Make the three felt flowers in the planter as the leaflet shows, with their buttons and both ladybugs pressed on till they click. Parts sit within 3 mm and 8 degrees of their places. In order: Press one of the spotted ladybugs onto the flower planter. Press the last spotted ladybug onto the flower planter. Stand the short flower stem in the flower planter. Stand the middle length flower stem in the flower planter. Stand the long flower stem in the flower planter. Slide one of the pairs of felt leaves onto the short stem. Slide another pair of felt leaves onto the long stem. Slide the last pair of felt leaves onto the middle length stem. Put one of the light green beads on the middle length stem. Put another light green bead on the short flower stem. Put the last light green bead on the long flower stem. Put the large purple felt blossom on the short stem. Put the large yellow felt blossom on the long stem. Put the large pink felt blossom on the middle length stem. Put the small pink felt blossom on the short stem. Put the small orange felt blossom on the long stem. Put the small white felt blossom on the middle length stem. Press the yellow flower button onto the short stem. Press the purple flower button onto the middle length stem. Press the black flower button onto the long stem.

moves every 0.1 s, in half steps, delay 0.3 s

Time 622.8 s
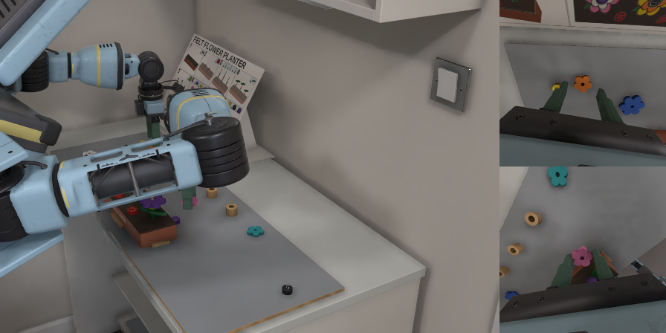C526 R468671562500600500493501400037e487607487 L433686671500600500534500406054e362624641

R462490501500466502500
R464498499500466502500
R464498499500468500500
R464500499500468500500
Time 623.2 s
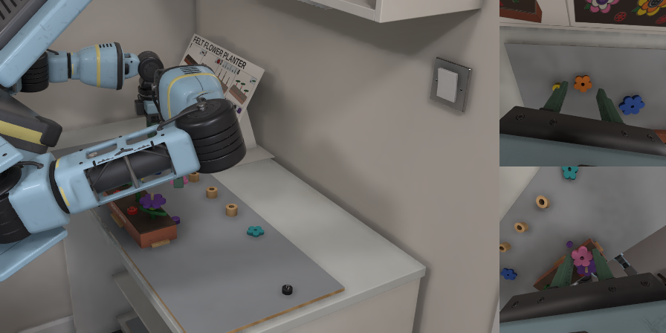C526 R462660562501600500511500401037e486601488 L433685671500600500534500406054e362625642

R464502499500470500500
R472506500500476500500
R480510499500482500500e497498510
R486514498500486502500
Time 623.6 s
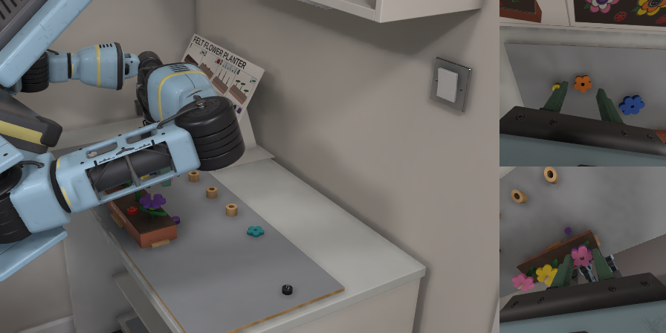C526 R454660561500600500535500406037e485601491 L433686671500600500534500406054e362625642

R488516498500490500500
R494516499
R498514502500498500500
R500512502
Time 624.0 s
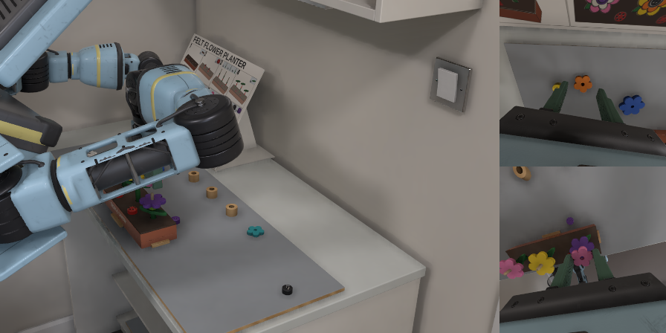C526 R449662561500600500549500413037e485601493 L433686671500600500534500406054e362625642

R500510500
hold
R500502500
hold
